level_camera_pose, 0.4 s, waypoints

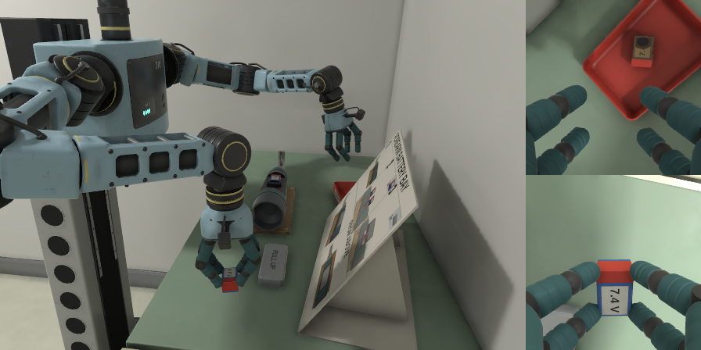R -51 400 547, 4 100 1, -100 4 -6, 20, tips 19 -17 130, 19 20 130, -19 19 131, -19 -17 131. L 252 350 1068, 34 94 -1, -67 24 -70, 37, tips 18 27 131, 19 -27 131, -19 -27 131, -19 27 131. Base. Camera 1269, 0 37 93, 100 -1 0
R487600387504600501400504494020t500500500i500500500m500500500r500500500 L563588517534594499433524430037t500500500i500500500m500500500r500500500 B500500500

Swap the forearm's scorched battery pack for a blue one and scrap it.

R490589400509600502417508445006t500524488i500464479m500463478r500536478 L547581540534594501433525430038m500499500r500501500
